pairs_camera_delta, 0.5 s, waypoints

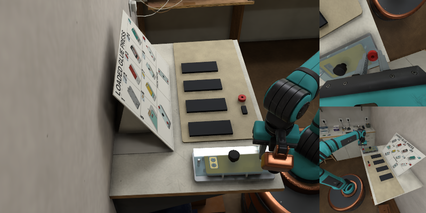R 311 140 918, 5 69 72, 98 9 -16, 26. Camera 832, -5 -69 -73

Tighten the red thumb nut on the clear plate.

position x=+0 y=+0 z=+0 rotation rx=+3.7 ry=+48.3 rz=+50.9 grip=-8
